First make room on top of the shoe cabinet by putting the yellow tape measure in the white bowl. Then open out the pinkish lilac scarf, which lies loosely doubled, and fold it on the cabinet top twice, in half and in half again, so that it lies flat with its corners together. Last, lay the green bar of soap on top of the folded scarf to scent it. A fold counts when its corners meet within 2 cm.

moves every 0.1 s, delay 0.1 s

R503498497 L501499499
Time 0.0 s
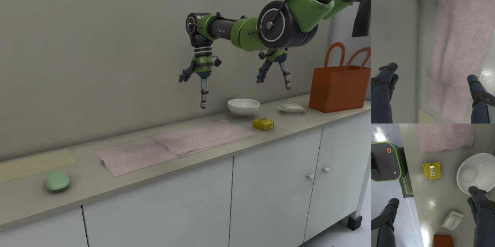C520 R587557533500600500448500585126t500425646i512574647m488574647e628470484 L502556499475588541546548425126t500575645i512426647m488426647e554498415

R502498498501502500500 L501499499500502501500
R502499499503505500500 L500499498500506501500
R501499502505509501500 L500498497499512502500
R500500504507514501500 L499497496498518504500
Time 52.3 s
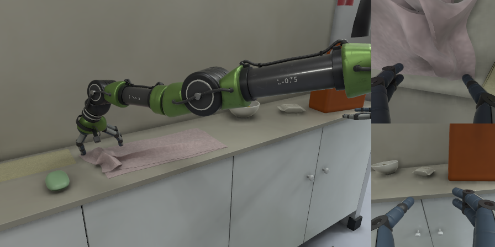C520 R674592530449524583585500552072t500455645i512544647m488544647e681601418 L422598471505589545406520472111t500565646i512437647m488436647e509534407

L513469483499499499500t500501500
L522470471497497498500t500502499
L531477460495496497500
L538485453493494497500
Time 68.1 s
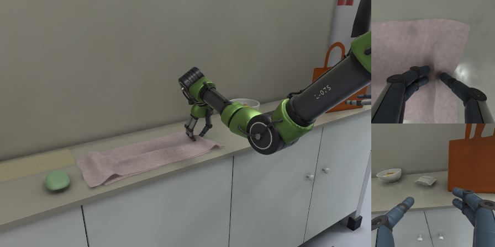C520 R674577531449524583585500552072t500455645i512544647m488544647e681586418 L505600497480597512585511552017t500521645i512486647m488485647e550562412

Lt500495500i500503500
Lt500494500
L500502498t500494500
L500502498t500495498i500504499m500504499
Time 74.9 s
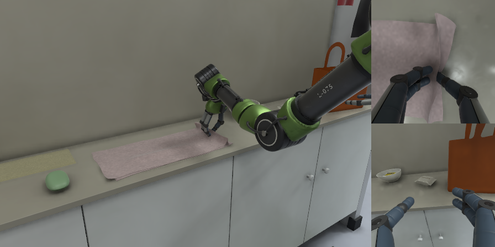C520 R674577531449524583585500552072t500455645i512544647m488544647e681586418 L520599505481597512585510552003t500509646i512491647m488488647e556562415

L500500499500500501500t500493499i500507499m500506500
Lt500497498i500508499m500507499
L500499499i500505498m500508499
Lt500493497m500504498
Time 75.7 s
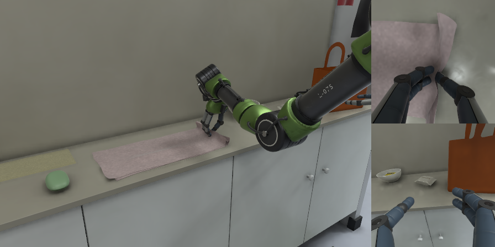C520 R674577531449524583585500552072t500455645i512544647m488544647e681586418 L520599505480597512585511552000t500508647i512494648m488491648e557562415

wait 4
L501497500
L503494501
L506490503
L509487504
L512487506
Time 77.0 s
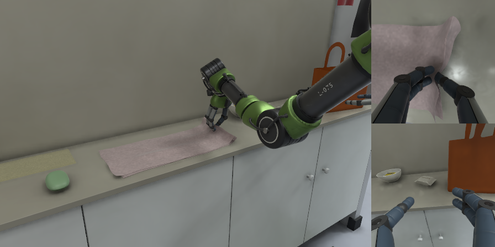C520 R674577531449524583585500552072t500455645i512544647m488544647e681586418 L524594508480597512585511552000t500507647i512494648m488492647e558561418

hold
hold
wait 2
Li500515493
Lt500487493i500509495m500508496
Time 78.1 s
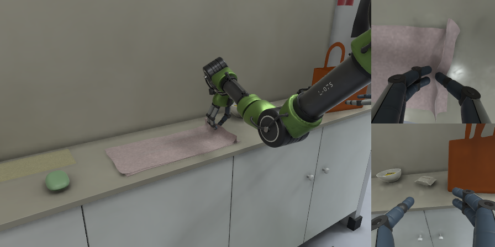C520 R674577531449524583585500552072t500455645i512544647m488544647e681586418 L526593509480597512585511552012t500515645i512486646m488485646e559561418

Lm500499500
Li500500501
L501499499
hold
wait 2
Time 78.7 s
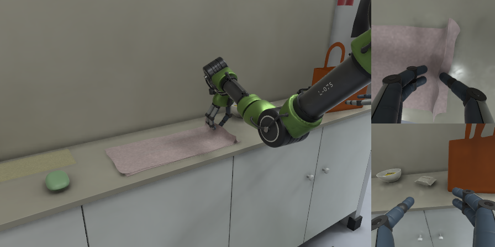C520 R674577531449524583585500552072t500455645i512544647m488544647e681586418 L526593509480597512585511552022t500521645i512481647m488481646e559561418

hold
L501499500
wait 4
L500503499
L501506499
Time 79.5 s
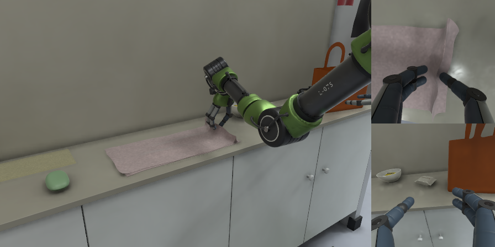C520 R674577531449524583585500552072t500455645i512544647m488544647e681586418 L527593510480597512585511552022t500521645i512481647m488481646e559561418

L502509499
L502510499t500496500i500505499m500504500
L502507499i500506499
L502504500t500496500i500506500m500504500
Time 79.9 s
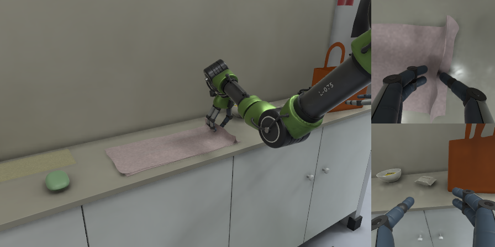C520 R674577531449524583585500552072t500455645i512544647m488544647e681586418 L527596510480597512585511552021t500520645i512482647m488482646e559561418

L503501500t500495500i500505500m500504500
L503500500i500504500m500504500
L503500500t500496500i500505500m500504500
Lt500495500i500505500m500505500
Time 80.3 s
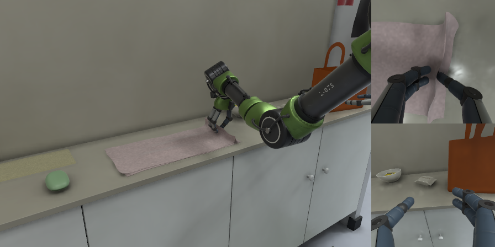C520 R674577531449524583585500552072t500455645i512544647m488544647e681586418 L528597510480597512585511552010t500514645i512488647m488486646e560561418

L502500500i500505500m500505500
L503499501t500495500i500505500m500505500
L504495502t500495500m500505500
L506491503t500495500i500505500m500505500
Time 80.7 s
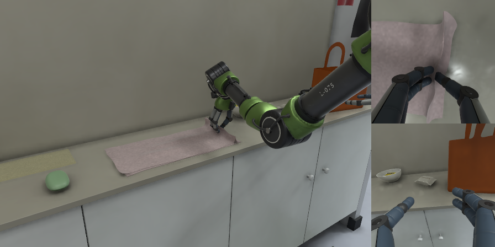C520 R674577531449524583585500552072t500455645i512544647m488544647e681586418 L528597510480597512585511552000t500510645i512493647m488492647e560561418

L507488503t500494500i500507499m500505500
L506488502t500493500m500506500
L504491501t500496498i500504498m500503499
Lt500489495i500510496m500508497
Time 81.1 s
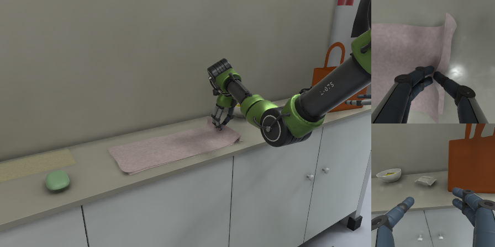C520 R674577531449524583585500552072t500455645i512544647m488544647e681586418 L530594512480597512585511552000t500508647i512494649m488494648e561561419

Lt500483491i500516493m500514494
Lt500479489i500519491m500516492
Li500518492
hold
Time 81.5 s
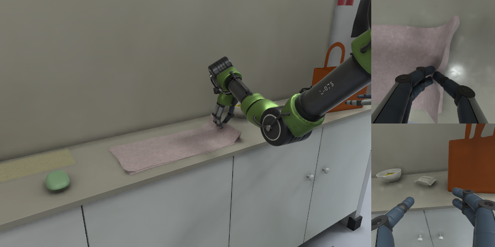C520 R674577531449524583585500552072t500455645i512544647m488544647e681586418 L531593512480597512585511552000t500508647i512495648m488495647e561560419

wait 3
L497496497501500498500
L494491495503500496500
L489485492505500492500
L486481490507500489500
L483478489508500487500
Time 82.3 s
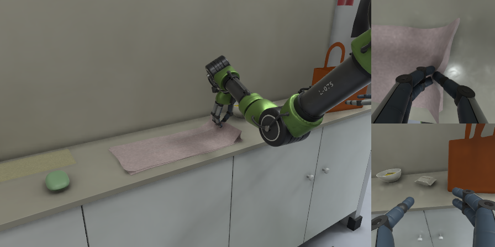C520 R674577531449524583585500552072t500455645i512544647m488544647e681586418 L529591511483598515585507552000t500508647i512495648m488495647e559561419

L484479489508500486500
L489486492508500486500
L495496496508500486500
L502507500508500487500
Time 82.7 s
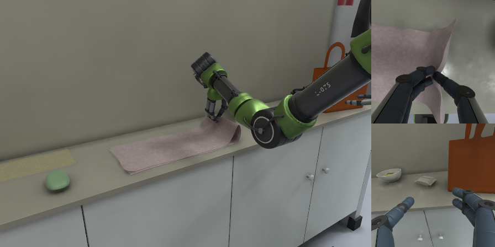C520 R674577531449524583585500552072t500455645i512544647m488544647e681586418 L525585508498597523585489552000t500508647i512495648m488495647e553560416

L508513503508500488500
L510516505506500490500
L512516506505500493500
L512515506
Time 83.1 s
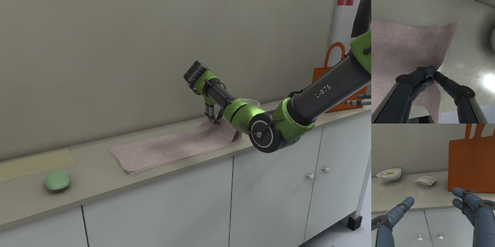C520 R674577531449524583585500552072t500455645i512544647m488544647e681586418 L527588509511594531582473550000t500508647i512495648m488495647e552562413

L512514506
L510511505
L508508504
L505504502
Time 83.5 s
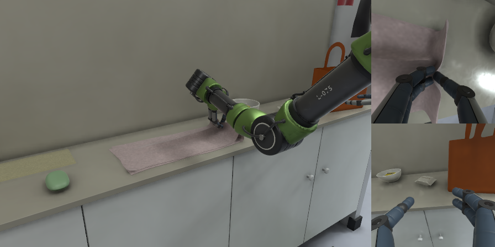C520 R674577531449524583585500552072t500455645i512544647m488544647e681586418 L530593511515593533581470549000t500508647i512495648m488495647e553563412

hold
hold
hold
hold
L500500499498500503500
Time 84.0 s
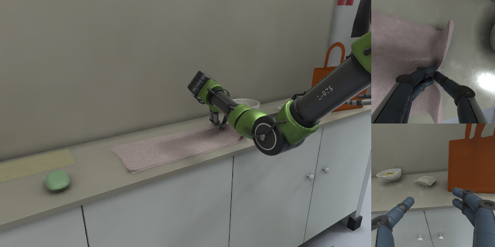C520 R674577531449524583585500552072t500455645i512544647m488544647e681586418 L532594512515593533581470549000t500508647i512495648m488496647e554563413

L499502498496500506500
L499503498493500512500
L498504498490500516500
L498504498488500519500
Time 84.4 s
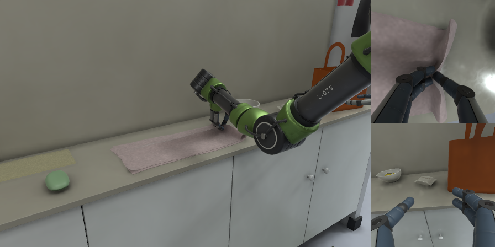C520 R674577531449524583585500552072t500455645i512544647m488544647e681586418 L531595512507596529584479551000t500508647i512495648m488496647e555563413

L498505497488500520500
L496504497489500519500
L495504496490500517500
L493503495491500515500
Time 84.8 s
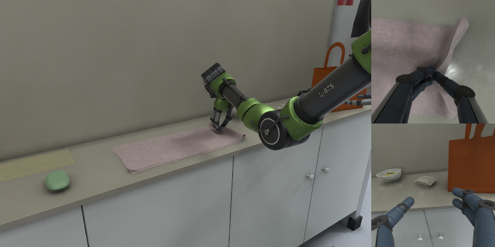C520 R674577531449524583585500552072t500455645i512544647m488544647e681586418 L530597511486598516585504552000t500508647i512495648m488496647e559562417

L493503494492500513500
L494502494493500511500
L495501495495499509500
hold
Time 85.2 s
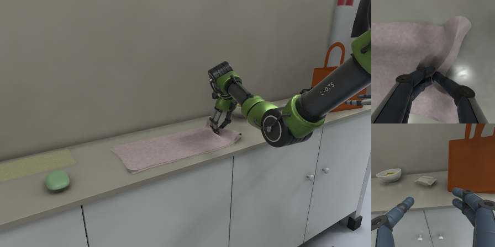C520 R674577531449524583585500552072t500455645i512544647m488544647e681586418 L527598509472596507584521551000t500508647i512495648m488496647e561561419

hold
L499499499499500501500
hold
hold
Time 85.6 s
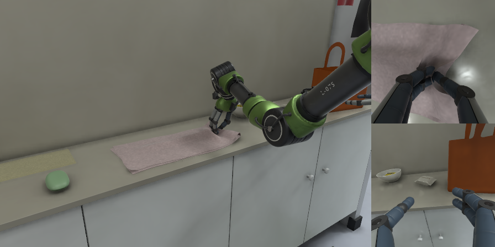C520 R674577531449524583585500552072t500455645i512544647m488544647e681586418 L526598509469595505583525551000t500508647i512495648m488496647e562561419

hold
L501499499501500499500t500482491i500514493m500512494
L501499499502500498500t500494495i500502496m500501497
L501499499502500497500t500508498i500489498m500489499
L502499500503500496500t500513499i500485499m500485500
